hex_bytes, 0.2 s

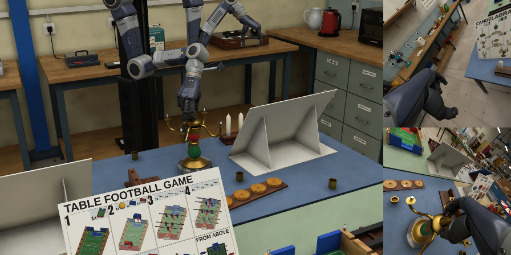R -11 585 1505, 0 100 0, -33 0 -94, 31, tips 15 24 124, 24 70 125, 6 70 126, -10 41 64, -21 39 59. L 283 444 2090, 0 100 0, -96 0 29, 43, tips 15 -7 124, 15 -87 126, 6 -44 74, -10 -40 66, -21 -39 60. Base. Camera 811, -1 39 92, 100 3 0

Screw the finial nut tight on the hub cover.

7F97FF7FC800800800E558008848017FF78480280077B8008008008008008008008008008008008008008D9800800800800800800800800800800800800800800800800800800
